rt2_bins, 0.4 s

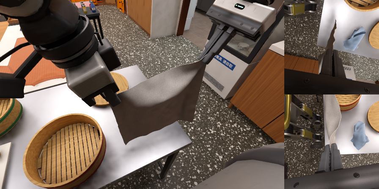R 310 -287 1137, -4 54 -84, 99 15 5, 2. L 301 -51 1108, 3 -26 -96, 100 5 2, 2. Base. Head -24 48. Camera 112 -32 1322, 61 -27 -74, -41 -91 0

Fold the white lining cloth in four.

0 120 128 110 143 138 107 254 123 132 131 156 132 124 254 128 128 128 128 128
